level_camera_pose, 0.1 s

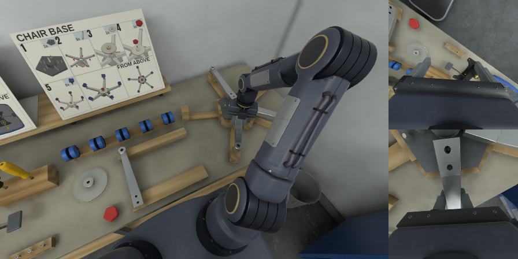R 198 646 477, -2 100 -8, 98 0 -19, 33. L -492 425 -22, 0 100 0, -58 0 -81, 110. Base. Camera 1508, 0 82 57, 100 0 0
R549662369498600492598500481033 L377606245500600500442500419110 B500500500

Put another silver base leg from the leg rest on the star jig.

R549665369498600492598500482000
